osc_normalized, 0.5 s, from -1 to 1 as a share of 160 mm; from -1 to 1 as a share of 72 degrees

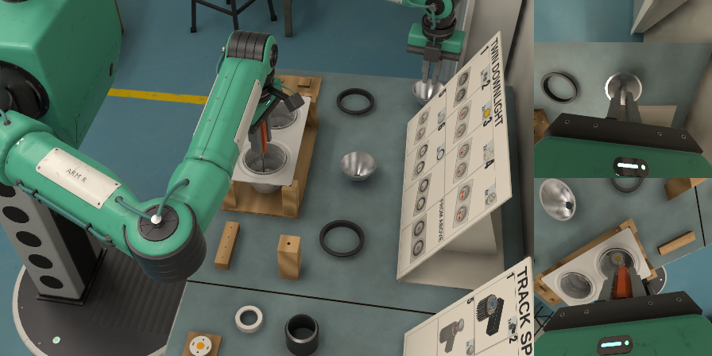R 491 -60 950, 1 -1 -100, -31 -95 0, 25. L 806 251 881, 0 0 -100, 98 -17 0, 9. Base. Camera 738 -957 1868, -18 65 -74, 98 19 -6

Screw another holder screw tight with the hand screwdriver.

[0.000, 0.000, -0.038, 0.000, 0.000, 0.000, 1.00, 0.000, 0.000, 0.000, 0.000, 0.000, 0.000, 0.82, 0.000, 0.000, 0.000]
